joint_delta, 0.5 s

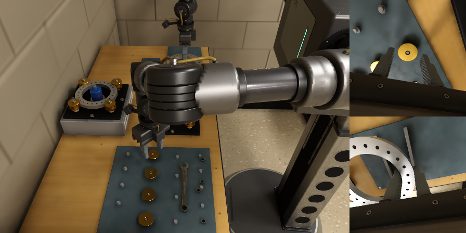R joints 103 46 -118 116 -70 0 -26, 458 -327 94, 0 -1 -100, 6 -100 1, 23. L joints 95 21 -118 96 -63 1 123, 525 177 37, 1 0 -100, -66 -75 0, 50. Torso joints 732. Base. Camera 399 752 727, 7 -73 -68, -100 -10 0

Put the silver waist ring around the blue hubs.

R487445523503500503560477 L500500500501500500500500 B500500500
